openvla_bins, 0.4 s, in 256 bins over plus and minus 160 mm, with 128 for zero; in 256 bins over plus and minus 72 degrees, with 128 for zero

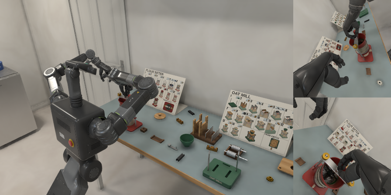R -145 -22 1675, 10 87 48, 48 -46 75, 5, tips 13 36 123, 23 58 125, 6 54 123, -11 43 57, -22 42 52. L -299 -132 1796, 6 89 46, -98 -3 18, 36, tips 15 -21 125, 24 -72 126, 6 -72 125, -10 -40 66, -21 -39 60. Base. Camera 991, -6 -89 -46

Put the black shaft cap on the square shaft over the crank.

127 121 124 128 128 128 71 129 121 129 128 133 128 128 139 129 129 126 133 129 126 132 128 128 128 128 128 128 97 128 128 128 128 128 128 128 128 128 128 128 128 128 128 128 128 128 128
